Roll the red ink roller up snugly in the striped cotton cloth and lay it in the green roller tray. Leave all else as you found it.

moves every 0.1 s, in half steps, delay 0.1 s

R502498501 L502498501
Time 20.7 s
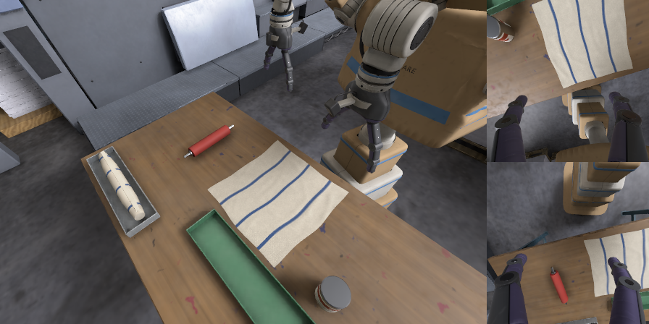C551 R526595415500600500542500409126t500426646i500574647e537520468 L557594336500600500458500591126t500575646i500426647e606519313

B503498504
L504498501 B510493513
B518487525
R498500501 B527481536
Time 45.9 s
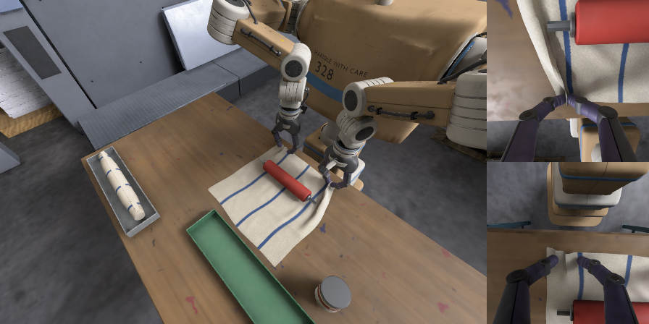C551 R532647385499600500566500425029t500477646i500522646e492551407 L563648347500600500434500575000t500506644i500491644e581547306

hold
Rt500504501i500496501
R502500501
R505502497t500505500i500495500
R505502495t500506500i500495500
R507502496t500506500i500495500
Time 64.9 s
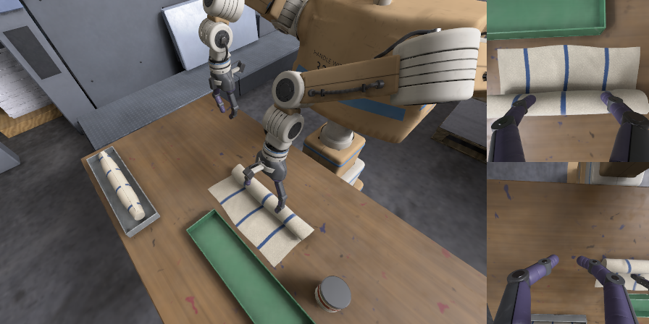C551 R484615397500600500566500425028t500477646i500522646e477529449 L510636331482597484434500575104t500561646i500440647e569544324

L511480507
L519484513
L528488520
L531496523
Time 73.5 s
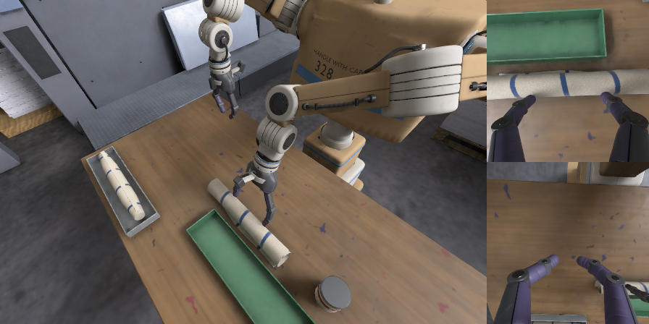C551 R484615397500600500566500425028t500477646i500522646e477528449 L500639322473593476434500575104t500561646i500440647e567550325

L491490489499500502500
L494492492
hold
hold
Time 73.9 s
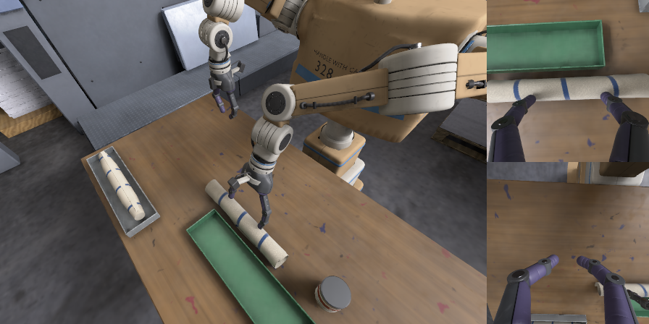C551 R484615397500600500566500425028t500477646i500522646e477528449 L498638320472593475434500575104t500561646i500440647e566550326

hold
L504498499
L504496499t500494500i500506500
L508486502503492503500t500488500i500512500
L509474505505486505500i500512500
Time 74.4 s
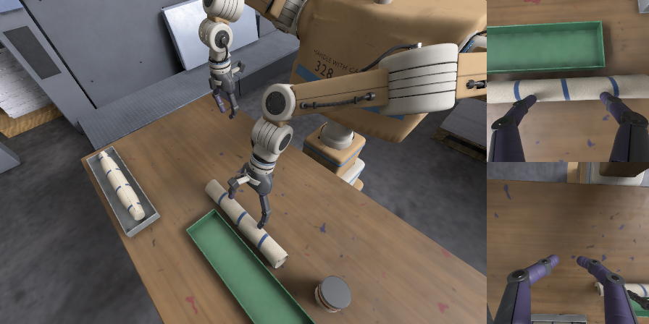C551 R484615397500600500566500425028t500477646i500522646e477528449 L498637320472593475432499574093t500555646i500445647e567549325

L509472505507482506500t500493500i500512500
L510476503509480506500t500496500i500512500
L508484502511478507500t500496500i500505500
L504490499511478505500t500494500i500505500
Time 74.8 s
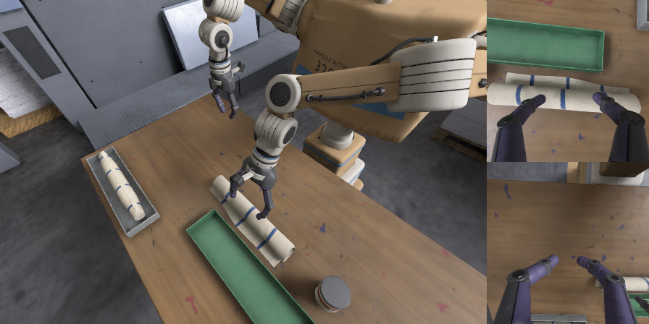C551 R484615397500600500566500425028t500477646i500522646e477528449 L499632321470593477423491563072t500547646i500459647e569547323

L504494499511476505500t500492500i500503500
L504494499513474506500t500498500i500510499
L504492501513472506500t500486498i500526495
L502492499513472506500t500494499i500507499
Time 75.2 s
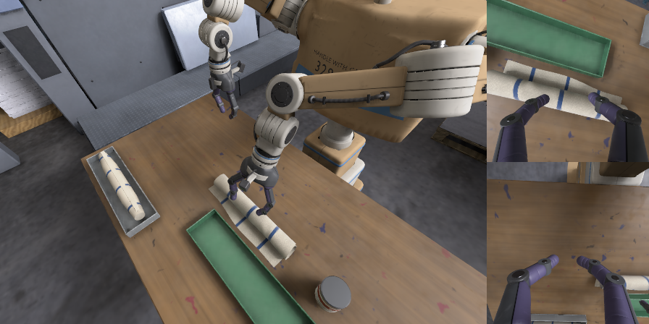C551 R484615397500600500566500425028t500477646i500522646e477528449 L499631321471594480413483546052t500539646i500470645e569548321

L504494499512472508500t500499500i500492501
L504494499512472508500t500505501
L504494499512472508500
L504494499513472506500
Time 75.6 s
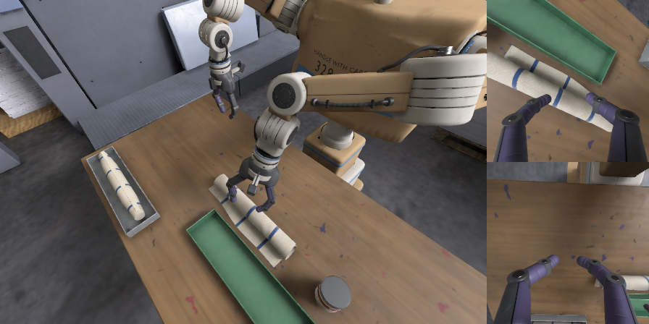C551 R484615397500600500566500425028t500477646i500522646e477528449 L499631321470594482406475525058t500538646i500464646e570549319

L504494499513470506500
L502496499514470508500
L503496497514470508500
L505496497513470506500
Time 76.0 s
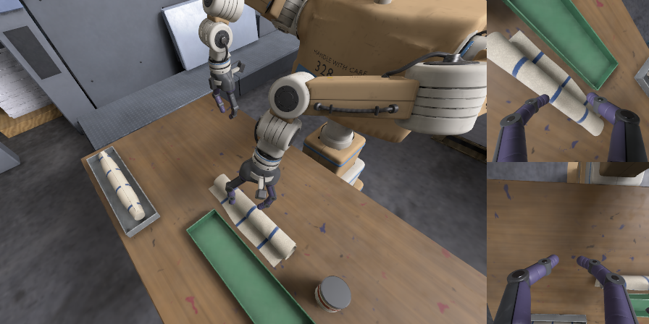C551 R484615397500600500566500425028t500477646i500522646e477528449 L499630320469594485405469501059t500538646i500463646e571551316

L505494497513472506500
L504496499512472508500
L504496499512472508500
L505496497513472506500
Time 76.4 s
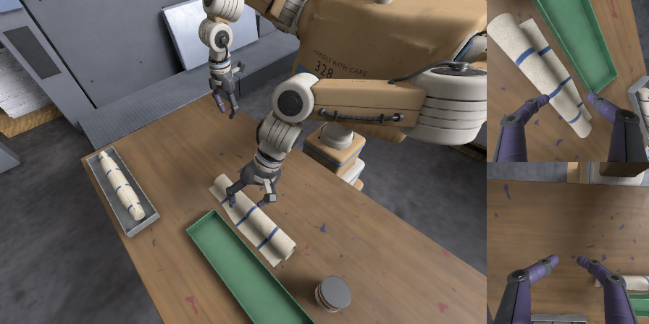C551 R484615397500600500566500425028t500477646i500522646e477528449 L499630320468594487409465477059t500538646i500463646e573552314

L503496497513474506500
L503498497511474507500
L505498497511476507500
L505496497511476505500
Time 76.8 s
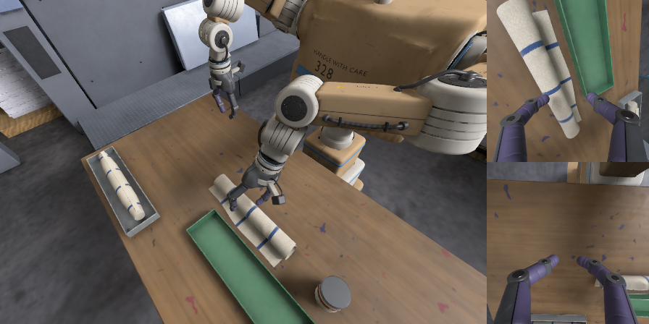C551 R484615397500600500566500425028t500477646i500522646e477528449 L499630319466593489417464457059t500538646i500463646e574554311

L503496497511478505500
L503496497511480505500
L503498497509480505500
L505498497507482504500
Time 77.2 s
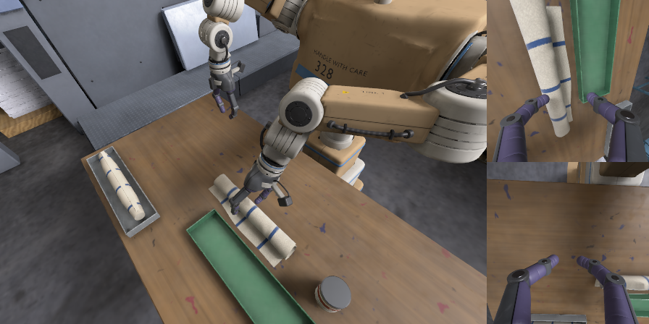C551 R484615397500600500566500425028t500477646i500522646e477528449 L499629318464593491426466442059t500538646i500463646e575555310

L504498499505490504500
hold
hold
hold
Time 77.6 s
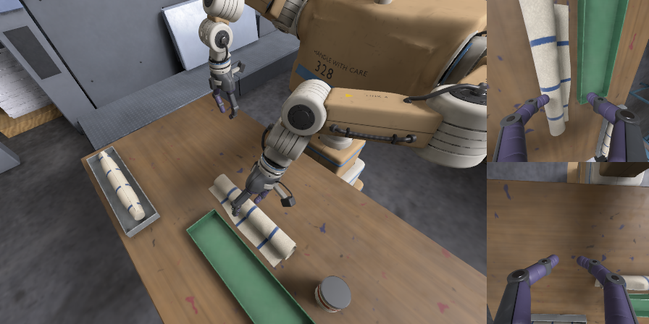C551 R484615397500600500566500425028t500477646i500522646e477528449 L499629318463593491429466438059t500538646i500463646e576556309

L505496497500498500500 B500500499
L509498496 B500500496
L512498493500498500500 B501500494
L515498490500496500500 B501500491
L520496487500496500500 B500500489
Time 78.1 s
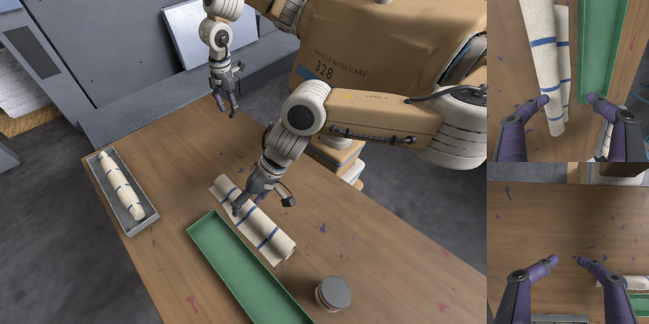C551 R483615399500600500565500424028t500477646i500522646e478528450 L499629318463593491430466438059t500538646i500463646e575556307

L525496486500494500500 B500500486
L528496483500494500500 B501500484
L529498479500492500500 B501500482
L529500477500492500500 B501500481
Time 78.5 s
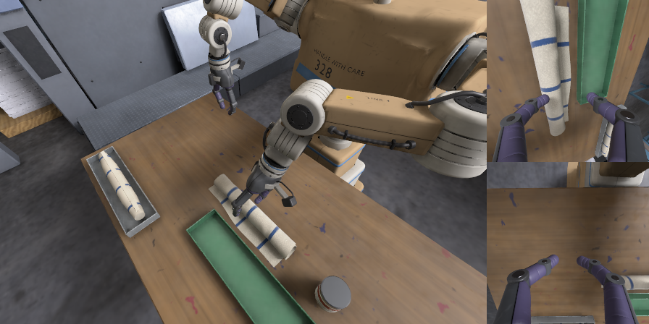C551 R483615403500600500561500421028t500477646i500522646e479528455 L500629318463593491430466438059t500538646i500463646e574556304

L531498477500492500500 B501500479
L533498476500492500500 B501500478
L536498475500490500500 B501500477
L536498473501490498500 B501500476
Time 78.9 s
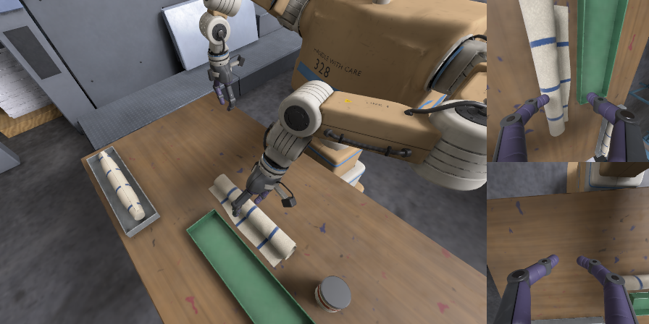C551 R482615410500600500556500417028t500477646i500522646e482528462 L500629318463592491430466438059t500538646i500462646e572557299

L536496473501490498500 B501500476
L536496473500490500500 B501500477
L534498474500490500500 B501500477
L533498476500492500500 B501500477
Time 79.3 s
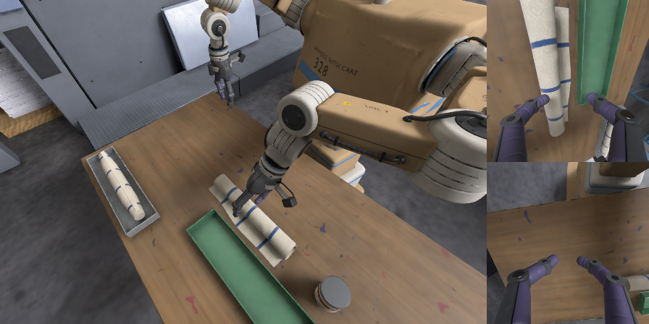C551 R482615417500600500550500413028t500477646i500522646e485528469 L500629318463593491430466437059t500538646i500462646e569557295

L533498476500492500500 B501500478
L531498477498492499500 B501500479
L529498479501492498500 B501500481
L526496480501492498500 B501500483
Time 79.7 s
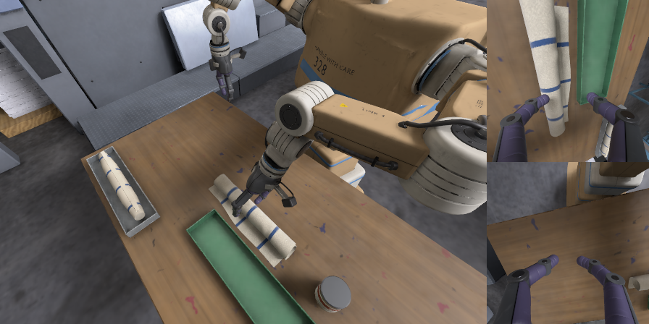C551 R482615424500600500544500410028t500477646i500522646e489528475 L500629318463593491430466438059t500538646i500462646e566557292

L523498483500494500500 B501500484
L521498485500496500500 B501500487
L518498488500496500500 B500500490
L513496491 B500500492
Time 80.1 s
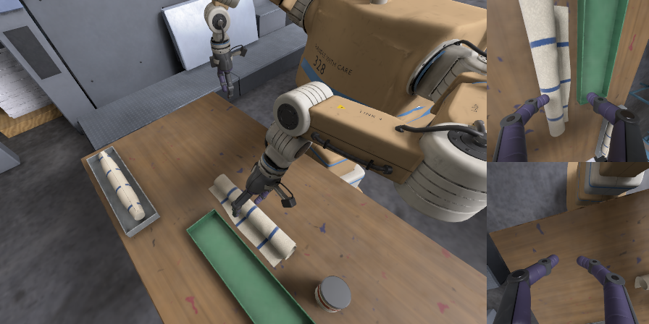C551 R482615428500600500540500409028t500477646i500522646e491528479 L500630318463593491430466438059t500538646i500462646e564557289

L511496497500498500500 B500500494
B500500496
L502498499
hold
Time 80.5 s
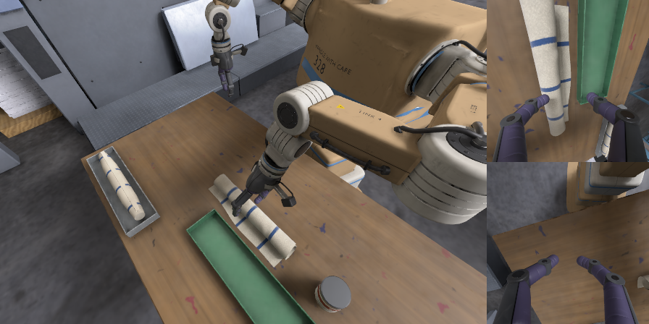C551 R483615429500600500540500408028t500477646i500522646e492528480 L500629318463593491429466438059t500538646i500462646e563557289

hold
hold
L508502508502500499500
L514508516504500495500e497496503
L516512519506500493500e494488509
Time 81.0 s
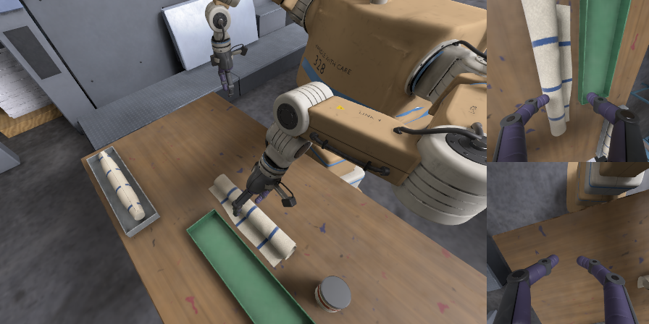C551 R483615429500600500540500408028t500477646i500522646e492529480 L501631319465593493429468437059t500538646i500462646e563557289

L514514518506500493500e494488507
L512516516506500493500e494494507
L509520513506500493500e492502506
L504522509e493510504
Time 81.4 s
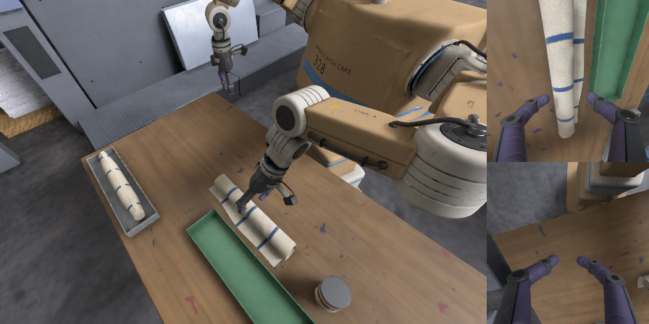C551 R483615429500600500540500408028t500477646i500522646e492528480 L503635323470595496428475436059t500538646i500462646e562555290

L500522506502500499500
L499528502
L496524501
L496524501
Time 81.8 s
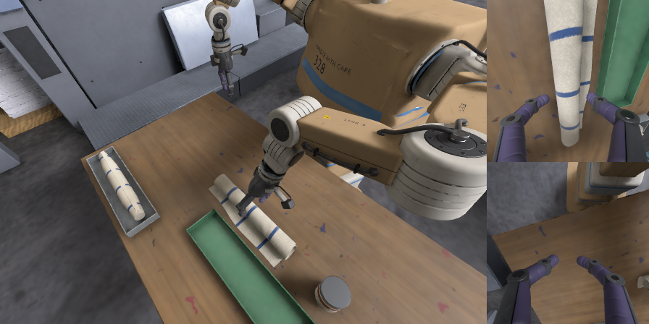C551 R483615429500600500540500408028t500477646i500522646e492528480 L502641323471596497427476436059t500538646i500462646e560559291

L494520498
L496512499
hold
hold
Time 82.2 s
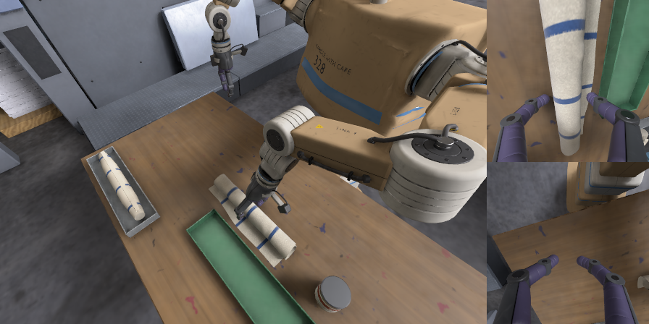C551 R483615429500600500540500408028t500477646i500522646e492528480 L501644323471596497427476436059t500538646i500462646e560561291

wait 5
L503496503t500495500i500505500
hold
Lt500495500i500505500
Lt500495500i500505500
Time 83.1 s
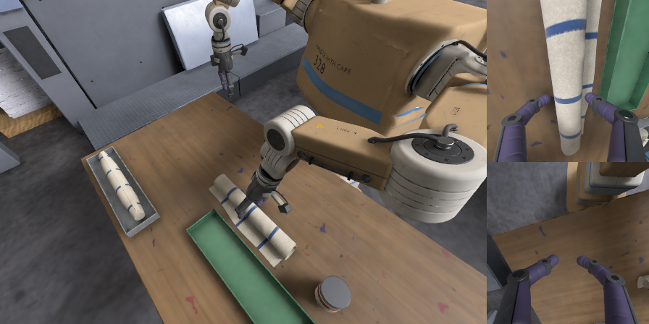C551 R483615429500600500540500408028t500477646i500522646e492528480 L501644323471596497427476436051t500534646i500466646e560561291

Lt500495500i500505500
Lt500494500i500505500
Lt500494500i500505500
Lt500494500i500505500
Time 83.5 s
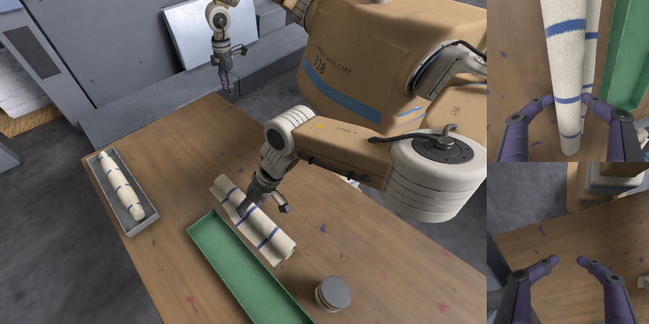C551 R483615429500600500540500408028t500477646i500522646e492528480 L501644323471596497427476436040t500528646i500471646e560561291

Lt500494499i500505500
Lt500498499
Lt500497499i500502499
Lt500489497i500514496
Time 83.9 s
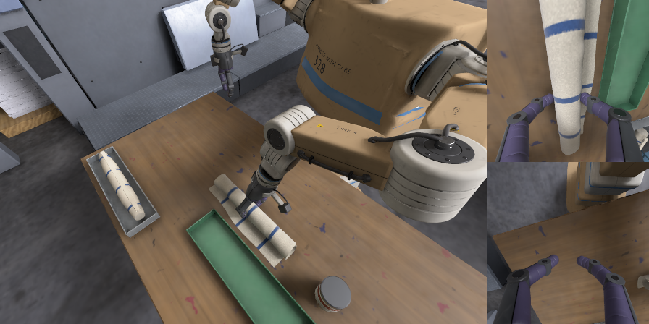C551 R483615429500600500540500408028t500477646i500522646e492528480 L501644323470596497427476436040t500527647i500471647e560561291

Lt500480494i500526491
Lt500475490i500534486
hold
hold
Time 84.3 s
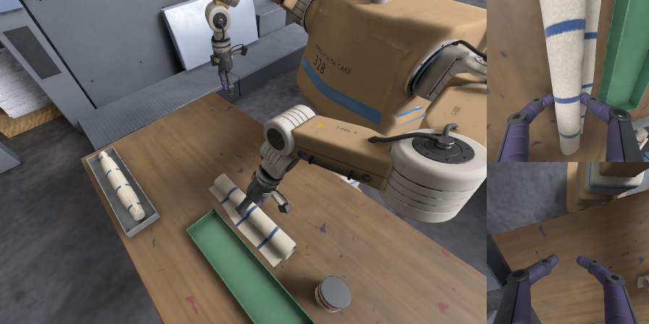C551 R483615429500600500540500408028t500477646i500522646e492528480 L501643323470595497427476436038t500526646i500472646e560561291

Lt500476491
hold
L505498504
L511496507
